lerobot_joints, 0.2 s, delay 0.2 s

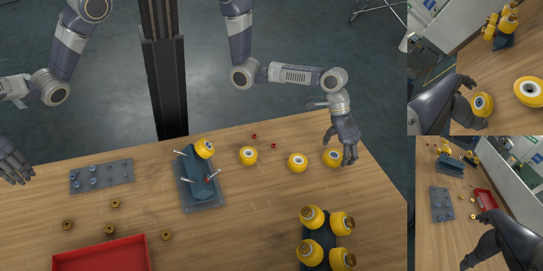R joints 69 44 -19 76 56 -113 -74, 389 -491 153, 0 0 -100, 71 70 0, 96, tips 15 -12 123, 21 106 124, 4 106 125, -13 107 122, -28 104 102. L joints 26 24 16 82 14 -72 -33, 509 447 49, 3 0 -100, -98 -17 -3, 80, tips 15 1 124, 24 -94 125, 6 -94 125, -10 -40 66, -21 -39 60. Torso joints 665. Base. Camera 1010 -122 870, -63 16 -76, 25 97 0
{"right_j1.pos": 69.5, "right_j2.pos": 43.7, "right_j3.pos": -19.3, "right_j4.pos": 76.3, "right_j5.pos": 56.0, "right_j6.pos": -113.5, "right_j7.pos": -74.5, "right_grip.pos": 100, "right_thumb_x.pos": 15.0, "right_thumb_y.pos": -12.0, "right_thumb_z.pos": 123.1, "right_index_x.pos": 21.1, "right_index_y.pos": 105.7, "right_index_z.pos": 124.2, "right_middle_x.pos": 4.0, "right_middle_y.pos": 106.2, "right_middle_z.pos": 125.3, "right_ring_x.pos": -12.5, "right_ring_y.pos": 106.7, "right_ring_z.pos": 121.6, "right_little_x.pos": -28.1, "right_little_y.pos": 104.4, "right_little_z.pos": 102.2, "left_j1.pos": 25.8, "left_j2.pos": 23.9, "left_j3.pos": 15.8, "left_j4.pos": 82.5, "left_j5.pos": 14.3, "left_j6.pos": -72.3, "left_j7.pos": -32.5, "left_grip.pos": 83, "left_thumb_x.pos": 14.6, "left_thumb_y.pos": 0.8, "left_thumb_z.pos": 124.4, "left_index_x.pos": 23.8, "left_index_y.pos": -94.3, "left_index_z.pos": 125.3, "left_middle_x.pos": 6.1, "left_middle_y.pos": -94.3, "left_middle_z.pos": 125.3, "left_ring_x.pos": -9.8, "left_ring_y.pos": -40.2, "left_ring_z.pos": 66.1, "left_little_x.pos": -21.4, "left_little_y.pos": -38.9, "left_little_z.pos": 59.8, "t1.pos": 664.8, "forward.pos": 0.0, "left.pos": 0.0, "turn_left.pos": 0.0}

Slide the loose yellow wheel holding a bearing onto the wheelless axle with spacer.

{"right_j1.pos": 69.5, "right_j2.pos": 43.7, "right_j3.pos": -19.3, "right_j4.pos": 76.3, "right_j5.pos": 56.0, "right_j6.pos": -113.5, "right_j7.pos": -74.5, "right_grip.pos": 100, "right_thumb_x.pos": 14.9, "right_thumb_y.pos": -11.9, "right_thumb_z.pos": 123.1, "right_index_x.pos": 21.1, "right_index_y.pos": 105.6, "right_index_z.pos": 124.3, "right_middle_x.pos": 3.9, "right_middle_y.pos": 106.2, "right_middle_z.pos": 125.3, "right_ring_x.pos": -12.6, "right_ring_y.pos": 106.7, "right_ring_z.pos": 121.6, "right_little_x.pos": -28.2, "right_little_y.pos": 104.3, "right_little_z.pos": 102.2, "left_j1.pos": 25.8, "left_j2.pos": 23.1, "left_j3.pos": 15.9, "left_j4.pos": 81.4, "left_j5.pos": 14.7, "left_j6.pos": -70.5, "left_j7.pos": -33.2, "left_grip.pos": 83, "left_thumb_x.pos": 14.7, "left_thumb_y.pos": 0.7, "left_thumb_z.pos": 124.4, "left_index_x.pos": 23.8, "left_index_y.pos": -93.8, "left_index_z.pos": 125.3, "left_middle_x.pos": 6.0, "left_middle_y.pos": -93.8, "left_middle_z.pos": 125.2, "left_ring_x.pos": -9.8, "left_ring_y.pos": -40.3, "left_ring_z.pos": 65.5, "left_little_x.pos": -21.2, "left_little_y.pos": -38.8, "left_little_z.pos": 59.9, "t1.pos": 664.8, "forward.pos": -0.1, "left.pos": 0.1, "turn_left.pos": 0.0}
